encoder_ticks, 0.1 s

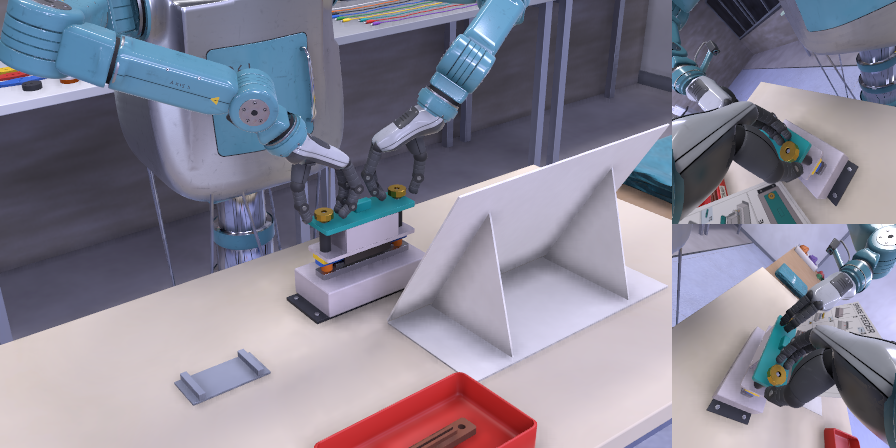R joints 105 38 -117 109 103 -32 -19, 422 -70 161, 0 0 -100, 18 98 0, 39, tips 16 19 124, 24 74 125, 7 74 125. L joints 95 33 -105 94 123 -55 -64, 419 70 160, 0 1 -100, 35 94 1, 39, tips 15 -20 124, 23 -74 125, 7 -74 125. Torso joints 380. Base. Camera 1405 -694 713, -75 49 -44, 56 83 -3
3237,2480,716,3291,3220,1684,1832,39,16,19,124,24,74,125,7,74,125,3132,2426,852,3123,3451,1423,1323,39,15,-20,124,23,-74,125,7,-74,125,380,0,0,2048

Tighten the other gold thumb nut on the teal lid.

3151,2462,824,3188,3389,1524,1475,39,15,19,124,24,74,125,7,74,125,3199,2464,756,3228,3367,1608,1578,39,15,-20,124,23,-74,125,6,-74,125,381,0,0,2048
